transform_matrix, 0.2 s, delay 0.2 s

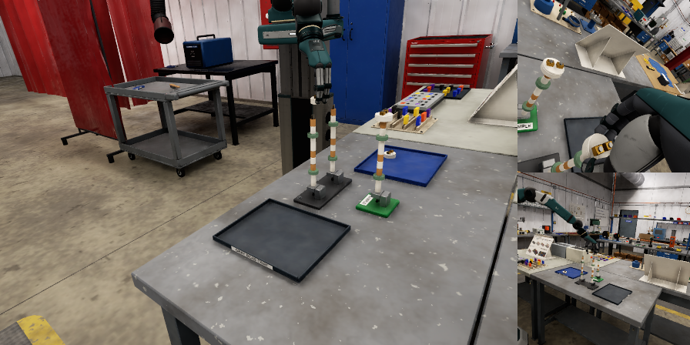R 632 489 287, 1 -1 -100, 76 65 0, 32, tips 15 22 124, 21 69 125, 4 71 125. Base. Camera 1386 901 473, -69 -59 -42, -62 78 -8
matrix: -0.653 0.758 0.011 0.632 0.758 0.653 -0.013 0.489 -0.017 0.000 -1.000 0.287; gripper: 0.032; thumb: 0.015 0.022 0.124; index: 0.021 0.069 0.125; middle: 0.004 0.071 0.125
base: 0.000 0.000 0.000

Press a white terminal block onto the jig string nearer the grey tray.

matrix: -0.638 0.770 0.019 0.661 0.770 0.638 -0.014 0.487 -0.023 0.006 -1.000 0.278; gripper: 0.017; thumb: 0.015 0.033 0.122; index: 0.020 0.064 0.124; middle: 0.005 0.065 0.124
